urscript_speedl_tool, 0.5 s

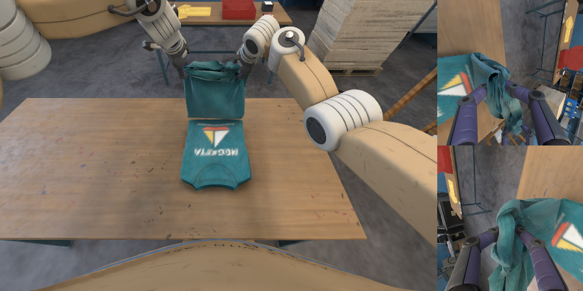R 73 342 601, -13 74 66, 15 67 -73, 2, tips 0 -16 146, 0 3 148. L -114 296 558, 3 74 67, 4 -67 74, 3, tips 0 -6 142, 0 -25 145. Base. Head 0 54. Camera 645, 0 81 58, 100 0 0

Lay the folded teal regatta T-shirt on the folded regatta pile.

speedl(in_tool([-0.023, 0.101, -0.032, 0.07, 0.00, 0.00]), a=5) # right
rq_move(255) # right
set_thumb([0.000, 0.000, 0.000]) # right
set_index([0.000, 0.000, 0.000]) # right
speedl(in_tool([0.001, -0.094, -0.024, -0.06, -0.01, 0.02]), a=5) # left
rq_move(255) # left
set_thumb([0.000, 0.000, 0.000]) # left
set_index([0.000, 0.000, 0.000]) # left
set_base([0.000, 0.000, 0.000])
set_head([0.00, 0.00])
